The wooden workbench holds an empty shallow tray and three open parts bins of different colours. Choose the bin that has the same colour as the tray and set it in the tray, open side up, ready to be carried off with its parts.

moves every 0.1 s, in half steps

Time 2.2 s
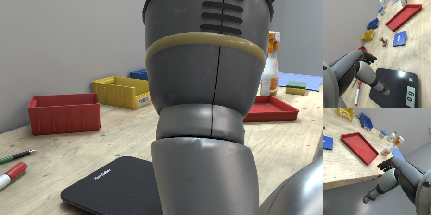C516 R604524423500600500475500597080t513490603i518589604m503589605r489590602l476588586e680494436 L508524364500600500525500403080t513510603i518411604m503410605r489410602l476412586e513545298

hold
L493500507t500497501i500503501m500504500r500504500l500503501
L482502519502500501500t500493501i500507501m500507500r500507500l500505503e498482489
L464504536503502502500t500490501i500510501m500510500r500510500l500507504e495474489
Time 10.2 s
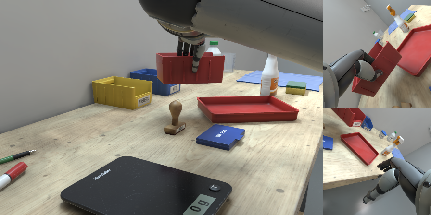C516 R604524423500600500475500597080t513490603i518589604m503589605r489590602l476588586e680494436 L520530450494595531485530406000t515465603i518455605m504458604r490461601l476459592e504489338

L605498528503508500500e517468549
L605498528503508500500e522464552
L606498527503506500500e524468556
L602510526503506500500
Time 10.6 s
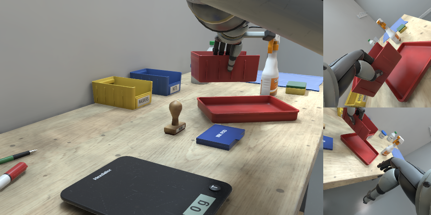C516 R604524423500600500475500597080t513490603i518589604m503589605r489590602l476588586e680494436 L546530456496595532480531407000t515465603i517455605m504458604r490461601l476459592e509482349

L593528528
L574540521501504498500
L548548512
L523546506
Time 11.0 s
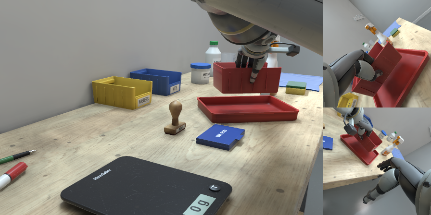C516 R604523423500600500475500597080t513490603i518589604m503589605r489590602l476588586e680494436 L559538460498595532478531408000t514465603i517455605m504458604r490461602l476459592e513482361

L508536503
L503518500
L501506498t497467479
hold
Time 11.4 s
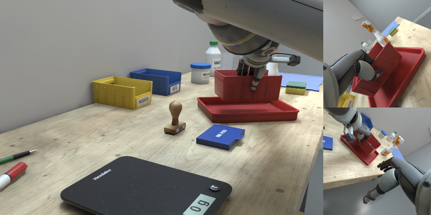C516 R604523423500600500475500597080t513490603i518589604m503589605r489590602l476588586e680494436 L560543461498595533478531408000t514465603i517455605m504458604r490461602l476459592e512485363

hold
L498502499502498501500
L500516497503496502500
L501532496504496501500
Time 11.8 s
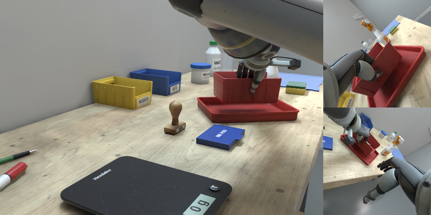C516 R604524423500600500475500597080t513490603i518589604m503589605r489590602l476588586e680494436 L560546460496594533479532408000t514465603i517455605m504458604r490461602l476459592e512487364

L502542497503496500500
L500544497502496501500
L500534497
L501522496503498500500
